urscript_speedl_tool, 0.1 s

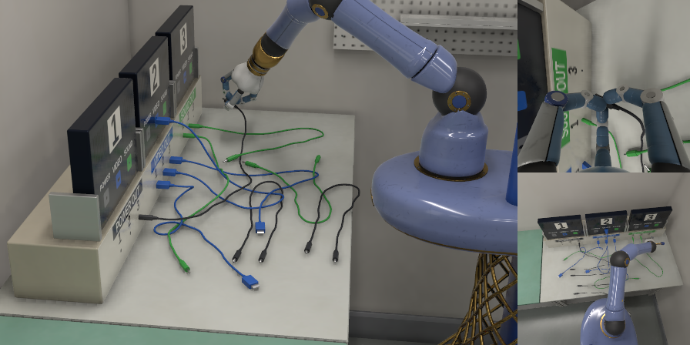R -75 747 2043, -49 79 37, 59 61 -52, 4, tips 0 -5 125, 12 2 132, -12 4 132. Base. Camera 1645, 0 42 91, 100 -1 0

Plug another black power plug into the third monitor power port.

speedl(in_tool([0.082, 0.008, 0.068, -0.13, 0.33, 0.41]), a=5)
rq_move(255)
set_thumb([0.000, 0.000, 0.000])
set_index([0.000, 0.000, 0.000])
set_middle([0.000, 0.000, 0.000])
set_base([0.000, 0.000, 0.00])
